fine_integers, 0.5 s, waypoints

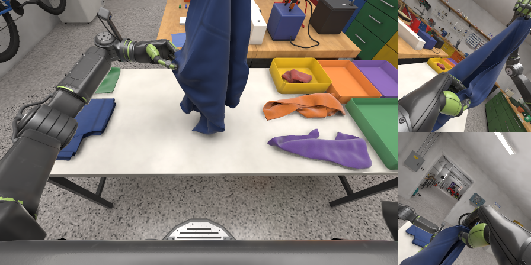R 547 -51 602, 8 61 -79, 10 79 61, 0, tips 16 39 124, 20 55 125, 4 55 124, -13 50 122, -27 52 109. L 529 63 314, -72 -67 -19, -66 74 -8, 0, tips 16 -41 123, 21 -56 125, 4 -54 125, -13 -51 122, -27 -53 109. Base. Head 0 55. Camera 98 0 598, 57 0 -82, 0 -100 0
54750,-5060,60208,1825,29300,9985,34,1634,3927,12381,2047,5467,12491,403,5456,12441,-1261,5046,12159,-2748,5211,10906,52940,6338,31367,5894,-17056,5943,0,1585,-4120,12255,2077,-5603,12521,421,-5438,12500,-1289,-5107,12192,-2746,-5274,10936,0,0,0,-8,9582

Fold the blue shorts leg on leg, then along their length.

55668,-6591,60512,5706,28079,9376,0,1659,5227,11894,2018,4851,12258,430,5258,12371,-1262,5041,12160,-2746,5207,10907,54310,9727,34406,7612,-18913,7191,0,1595,-5021,11947,2056,-4874,12259,415,-5083,12357,-1286,-5086,12187,-2747,-5166,10936,50,27,0,-7,9488
